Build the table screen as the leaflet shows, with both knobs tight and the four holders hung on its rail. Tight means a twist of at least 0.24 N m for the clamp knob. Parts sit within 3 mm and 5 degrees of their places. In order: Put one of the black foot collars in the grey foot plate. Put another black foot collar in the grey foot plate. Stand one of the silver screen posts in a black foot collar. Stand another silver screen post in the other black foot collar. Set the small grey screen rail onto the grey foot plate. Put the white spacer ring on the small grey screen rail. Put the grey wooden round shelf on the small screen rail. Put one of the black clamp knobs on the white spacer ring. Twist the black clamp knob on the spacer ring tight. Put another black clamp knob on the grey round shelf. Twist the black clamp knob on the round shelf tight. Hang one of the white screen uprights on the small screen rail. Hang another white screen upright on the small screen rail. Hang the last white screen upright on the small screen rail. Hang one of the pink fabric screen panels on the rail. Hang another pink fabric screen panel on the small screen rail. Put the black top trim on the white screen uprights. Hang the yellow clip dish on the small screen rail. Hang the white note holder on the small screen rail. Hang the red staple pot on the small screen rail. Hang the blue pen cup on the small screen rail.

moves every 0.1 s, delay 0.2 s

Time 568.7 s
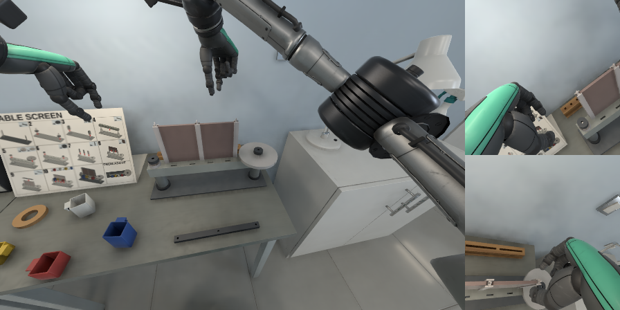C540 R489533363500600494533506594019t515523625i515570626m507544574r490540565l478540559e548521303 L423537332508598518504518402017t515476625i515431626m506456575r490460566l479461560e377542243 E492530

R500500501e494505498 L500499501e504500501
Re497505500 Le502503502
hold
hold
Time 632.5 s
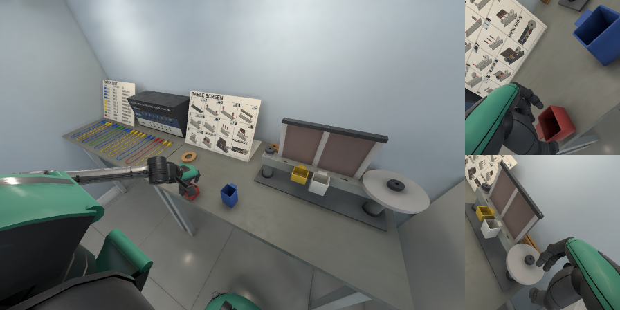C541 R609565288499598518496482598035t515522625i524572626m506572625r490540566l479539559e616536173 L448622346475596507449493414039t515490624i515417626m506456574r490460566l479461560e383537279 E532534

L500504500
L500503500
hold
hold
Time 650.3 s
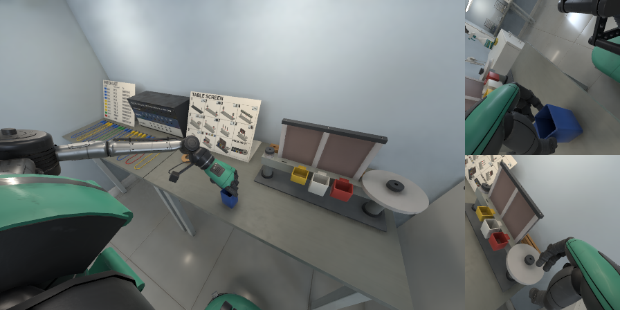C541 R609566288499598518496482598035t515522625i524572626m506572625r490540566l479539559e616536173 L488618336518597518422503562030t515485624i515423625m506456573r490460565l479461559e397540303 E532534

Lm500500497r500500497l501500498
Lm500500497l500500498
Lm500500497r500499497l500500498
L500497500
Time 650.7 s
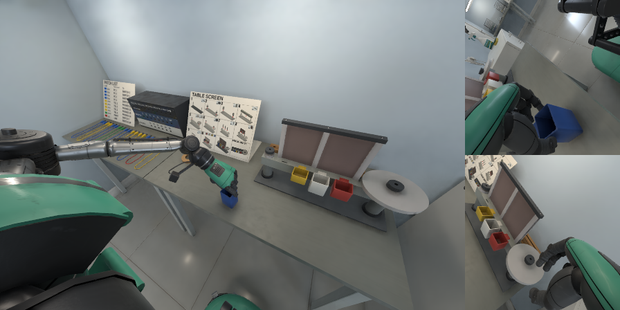C541 R609566288499598518496482598035t515522625i524572626m506572625r490540566l479539559e616536173 L488618336518597518421503562029t515484624i515423625m506456569r490460561l479461555e397540303 E532534

L501492500t500492499m500500497r500499498l500499498
L502486501
L503481501
L507479500
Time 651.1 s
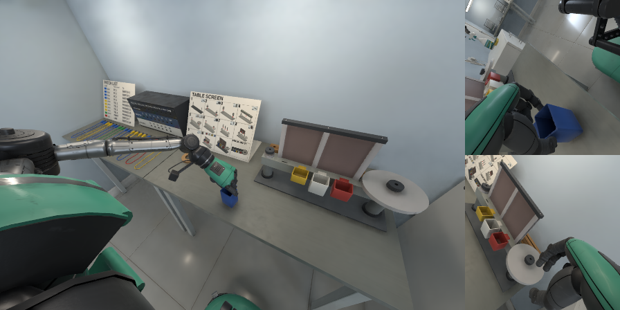C541 R609566288499598518496482598035t515522625i524572626m506572625r490540566l479539559e616536173 L488616336518597518422503562029t515484624i515423625m506456565r490459558l479460553e397540302 E532534

L514480498500498500500
L521481497
L526482497500497500500
L529483497e513498514
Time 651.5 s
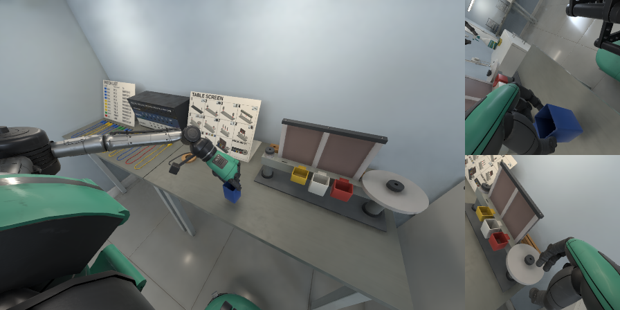C541 R609566288499598518496482598035t515522625i524572626m506572625r490540566l479539559e616536173 L492608336518597518421503561029t515484624i515423625m506456564r490459558l479460553e397539303 E532534

L531485497500497499500
L531487498
L530491498500498500500
L530493500500497500500
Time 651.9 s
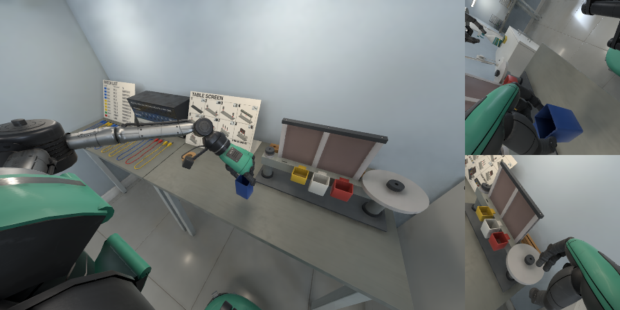C541 R609566288499598518496482598035t515522625i524572626m506572625r490540566l479539559e616536173 L502602335518597519419503558029t515484624i515423625m506456564r490459558l479460553e402539308 E532534

L532494501500497500500
L532495503501497500500
L532495504501498500500
L530496506500498499500
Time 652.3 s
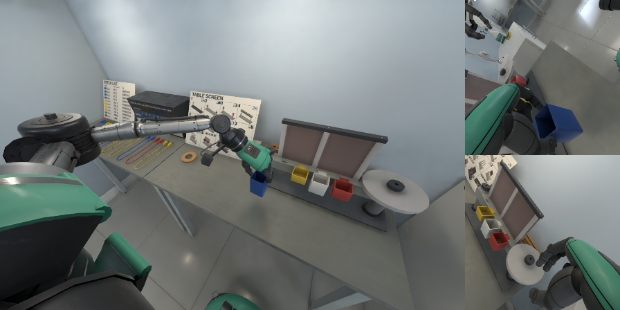C541 R609565288499598518496482598035t515522625i524572626m506572625r490540566l479539559e616536173 L515599335517597519417503555029t515484624i515423625m506456564r490459558l479460553e411539314 E532534

L527497509500498499500e524498512
L523498513
L520499517501499500500
L517501520
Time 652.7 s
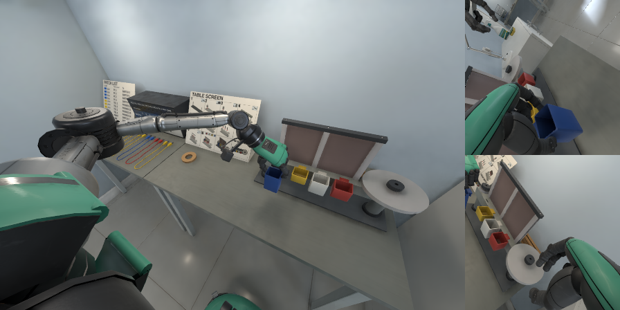C541 R609565288499598518496482598035t515522625i524572626m506572625r490540566l479539559e616536173 L529597338516597520415503552029t515484624i515423625m506456564r490459558l479460553e421540320 E532534

L515501521
L512501518
L509501514
L506501509
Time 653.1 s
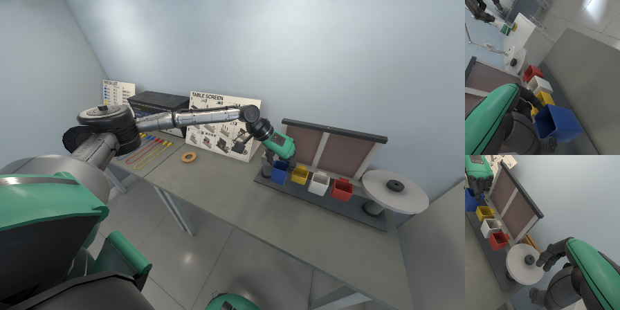C541 R609566288499598518496482598035t515522625i524572626m506572625r490540566l479539559e616536173 L536598347516597520415503552029t515484624i515423625m506456564r490459558l479460553e430541324 E532534

L503500504
hold
hold
L499500500
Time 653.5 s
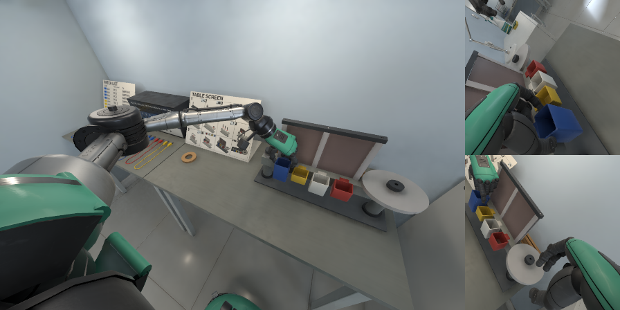C541 R609566288499598518496482598035t515522625i524572626m506572625r490540566l479539559e616536173 L538598350516597521415503552029t515484624i515423625m506456564r490459558l479460553e434542325 E532534

L499502501500499500500
L500503501
L500502501
L500501501499500500500
L500501501
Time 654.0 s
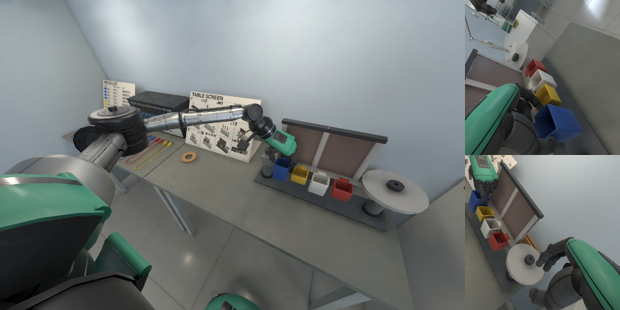C541 R609566288499598518496482598035t515522625i524572626m506572625r490540566l479539559e616536173 L538599350516597521414503551029t515484624i515423625m506456564r490459558l479460553e434542325 E532534

hold
hold
hold
hold
L500500500
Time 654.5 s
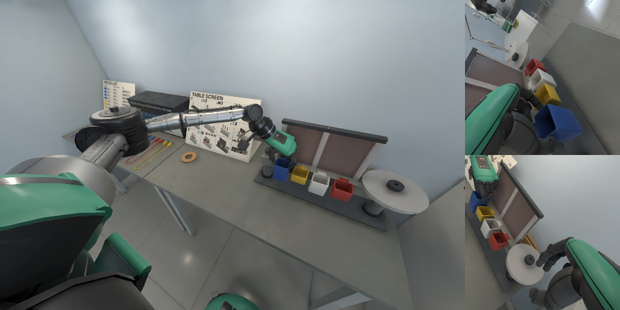C541 R609566288499598518496482598035t515522625i524572626m506572625r490540566l479539559e616536173 L538600351516597520414503551029t515484624i515423625m506456564r490459558l479460553e434542325 E532534

hold
L500501499
L500501499
L500501500
L500501500i500507500m500499500r500499499l500499500
L500502500t500494500
Li500507499
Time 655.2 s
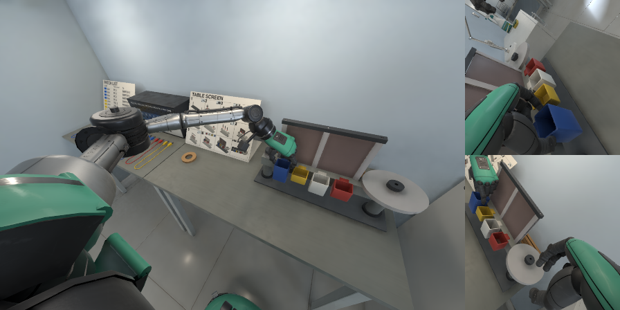C541 R609566288499598518496482598035t515522625i524572626m506572625r490540566l479539559e616536173 L538600350516597520414503551026t515481624i516425625m506456564r490459558l479459552e435543325 E532534

L500502500t501493500i501508499
Lt501492499
hold
L500500500t500492499
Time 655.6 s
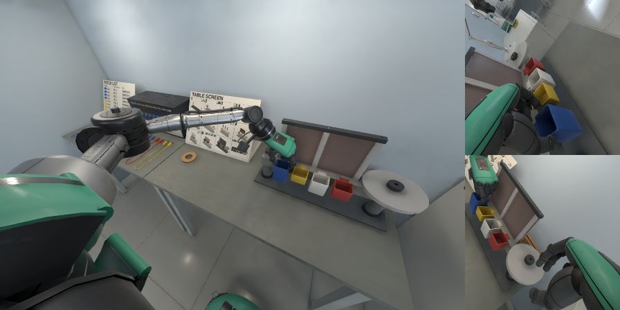C541 R609566288499598518496482598035t515522625i524572626m506572625r490540566l479539559e616536173 L538601351516597520414503551025t515481624i515427625m506455564r490458557l479459552e435543325 E532534

hold
hold
Lt500496499i500504499
Lt501500500i500501500
Lt500501500i500499500
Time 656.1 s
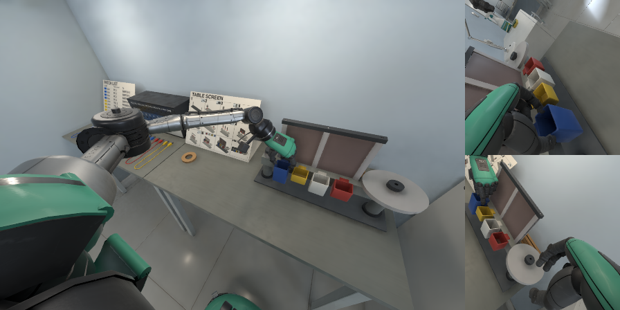C541 R609566288499598518496482598035t515522625i524572626m506572625r490540566l479539559e616536173 L538602351516597520414503551024t515480624i515426626m506455564r490458557l479459552e435543325 E532534

Lt500501500i500498500
Lt500502500i500498500
Lt500503500i500497500
Lt500504500i500495500m500501504r500501503l500501503
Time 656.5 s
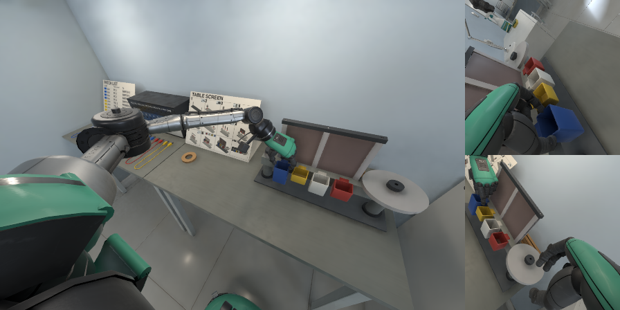C541 R609566288499598518496482598035t515522625i524572626m506572625r490540566l479539559e616536173 L538602351516597520414503551028t515482624i515424626m506455564r490458557l479459552e435543325 E532534

Li500496500m500500506r500501505l500501504
Li500498500m500500506r500502506l500501504
Lm500501505r500501505l500501504
Lm500501504r500501504l500501503
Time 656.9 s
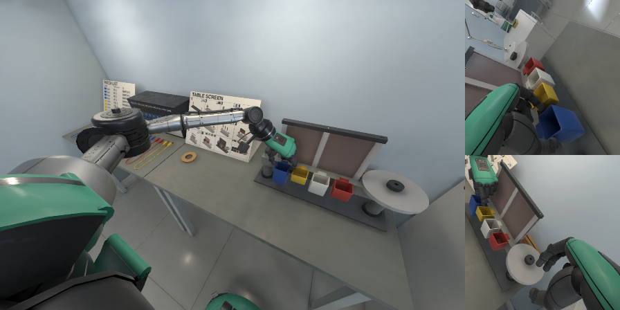C541 R609566288499598518496482598035t515522625i524572626m506572625r490540566l479539559e616536173 L538602351516597520414503551033t515486624i515420626m506456569r490459561l479460556e435543325 E532534

hold
hold
L499497500
L499494500e498494500
L499490499
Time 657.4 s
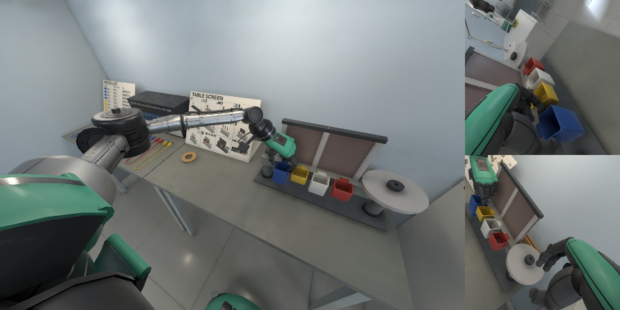C541 R609566288499598518496482598035t515522625i524572626m506572625r490540566l479539559e616536173 L538602351516597520414503551033t515486624i515420626m506457574r490460566l479461559e435543325 E532534

L498488498
L496486497
L495486496
L496491497
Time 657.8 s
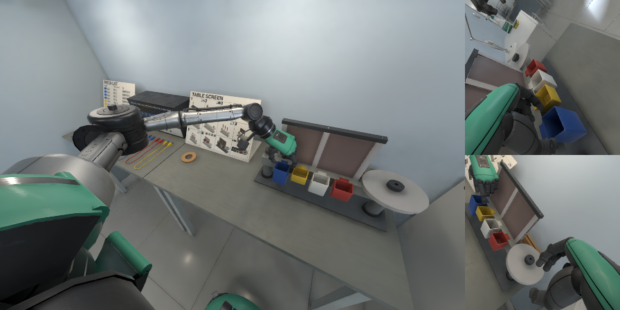C541 R609566288499598518496482598035t515522625i524572626m506572625r490540566l479539559e616536173 L538598350516597520414503551033t515486624i515420626m506457574r490460566l479461559e434541325 E532534

hold
L500499500
hold
hold
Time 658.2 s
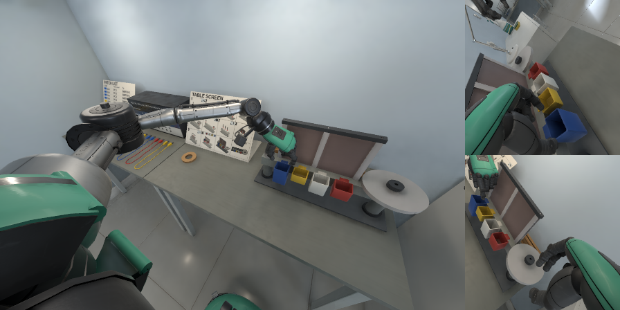C541 R609566288499598518496482598035t515522625i524572626m506572625r490540566l479539559e616536173 L536595349516597520414503551033t515486624i515420626m506457574r490460566l479461559e432540324 E532534

hold
R499500499t500495500i500505500m500505500 L496498497500497499500t500506500i500495500
R499500498500501500500t500489500i500511500m500511500 L492495495499494499500t500511500i500489500
R499499497500502500500t500485500i500515500m500515500 L487492494498491499500t500516500i500485500
R499499496500502500500t500483500i500516500m500517500 L483490493497489499500t500517499i500484499
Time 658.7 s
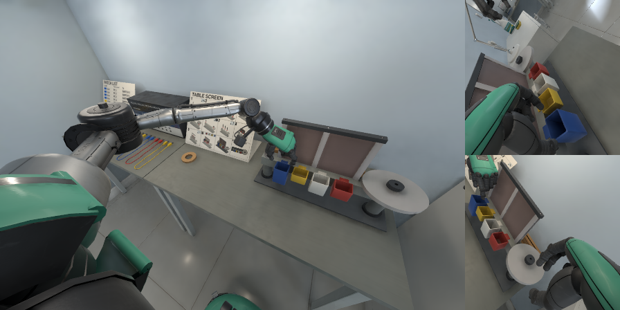C541 R609566288499598518496482598041t515519625i524575626m506575625r490540566l479539559e616536172 L535594348516597520413504549038t515490625i515417626m506457574r490460566l479461559e431540324 E532534

R498499495500502500500t500482500i500517500m500517500 L481490493496488499500t500515498i500486498
R498500495500502500500t500482499i500513500m500517500 L479489493496487499500
R499500495500502500500t500488498i499509499m500513500 L480488494496486499500
R499500496500502500500i500506498 L480487495496485498500
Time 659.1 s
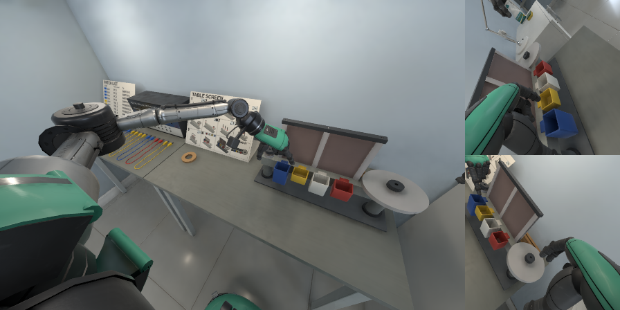C541 R608566286500598518499482598085t515497625i524597626m506597625r490540566l479539559e615536171 L528590346514597518406507534068t515509623i515396624m506457574r490460566l479461559e422538321 E532534

R499499495500502500500 L480488497496486498500
R498499495500503500500 L480489498496486498500
R498499495 L480489499497486497500
R498500496500502500500 L479488499497486496500
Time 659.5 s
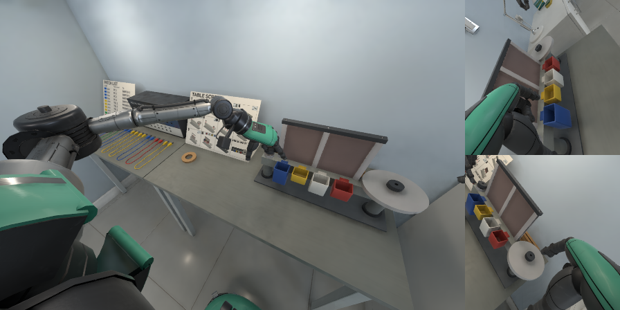C541 R608566284500598518502482598096t515489623i524601626m507606625r490540566l479539559e614535169 L521586344513598516402511516071t515512623i515395624m506457574r490460566l479461559e412536316 E532534

R498500495500502500500 L479488500497486496500
R498499495500503500500 L480488500497486496500
R499499495500503500500 L480488501497486496500
R498500496500502500500 L480488502497486496500
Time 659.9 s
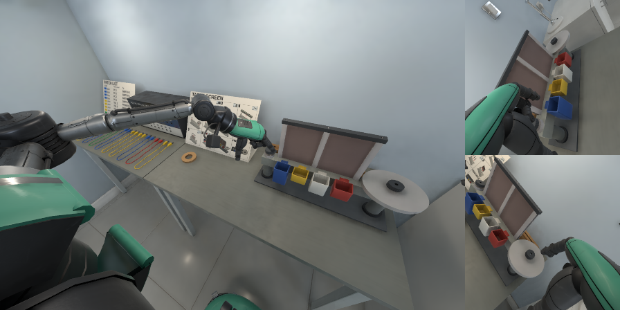C541 R607566282501598518506482598096t515488623i524601626m507607625r490540566l479539559e613535167 L512581344516598514402517493071t515512623i515395624m506457574r490460566l479461559e403535308 E532534

R498500496500502500500 L480489503497486496500
R499500495500502500500 L479490503497486497500
R499500495500502500500 L479490503497486497500
R498500495500502500500 L480491504497487496500
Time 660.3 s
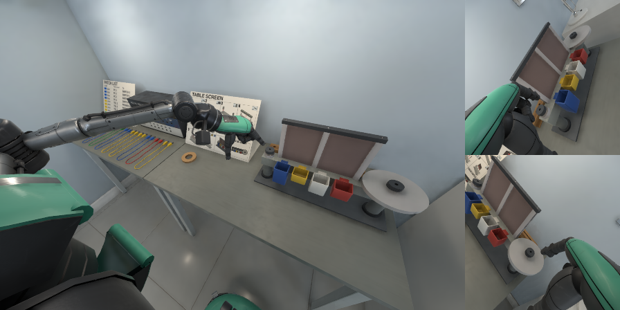C541 R607565281502598518509482598096t515488623i524601626m507607625r490540566l479539559e613534165 L503576344519597514406522473071t515512623i515395624m506457574r490460566l479461559e395535300 E532534

R498500495499502500500 L482492505497488496500
R499500496499502500500 L485493504497489497500
R499500497500502500500 L488494504498491498500
L492496503499494499500e496504494
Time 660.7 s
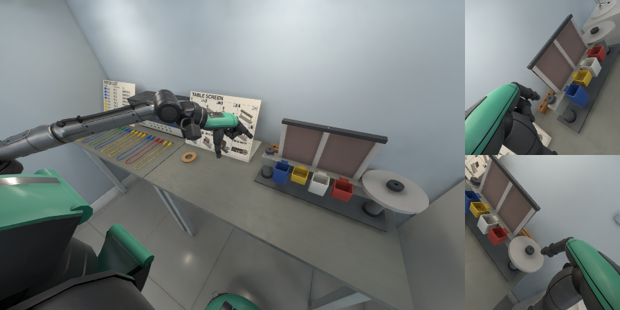C541 R606566279502598518512482598096t515488623i524601626m507607625r490540566l479539559e612533163 L496573346521597514413525457071t515512623i515395624m506457574r490460566l479461559e389535292 E532534

L496497501
L499499500500499500500
R500498500
hold
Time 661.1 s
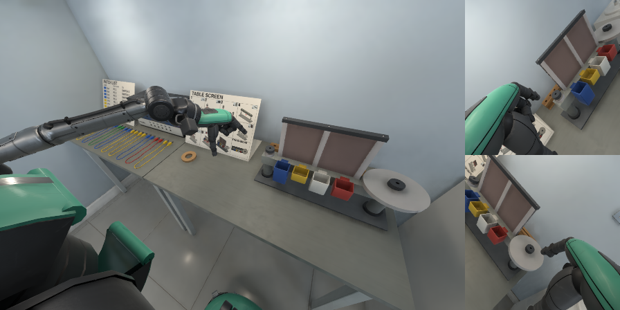C541 R605567279502598517513482598096t515488623i524601626m507607625r490540566l479539559e610534163 L492572348522597514418526449071t515512623i515395624m506457574r490460566l479461559e387536290 E532534

hold
hold
hold
hold
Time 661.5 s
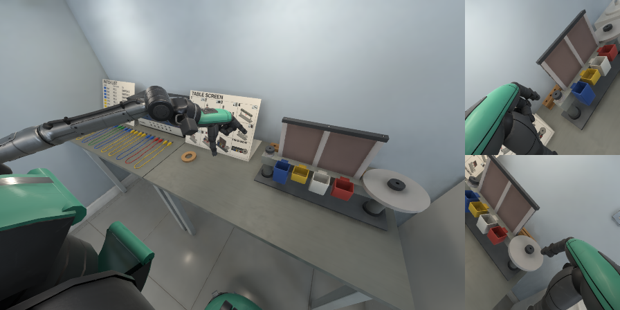C541 R605565278502598518513482598096t515488623i524601626m507607625r490540566l479539559e611533162 L492570347522597514418526448071t515512623i515395624m506457574r490460566l479461559e387535288 E532534

hold
hold
hold
hold
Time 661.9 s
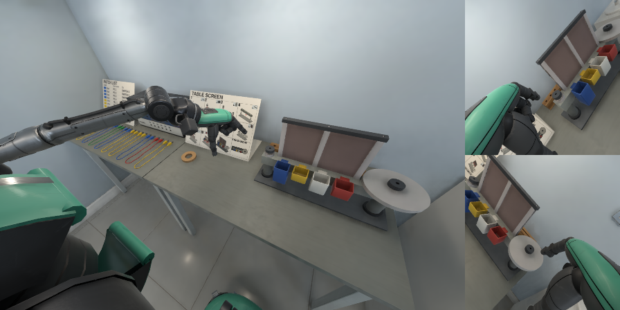C541 R605566278502598518513482598096t515488623i524601626m507607625r490540566l479539559e610534163 L492572348522597514418526448071t515512623i515395624m506457574r490460566l479461559e387536289 E532534

hold
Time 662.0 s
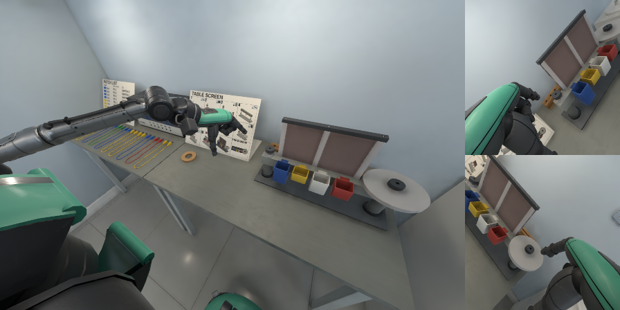C541 R605566278502598518513482598096t515488623i524601626m507607625r490540566l479539559e610534163 L492572348522597514418526448071t515512623i515395624m506457574r490460566l479461559e387536289 E532534

hold
hold
hold
hold
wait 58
done
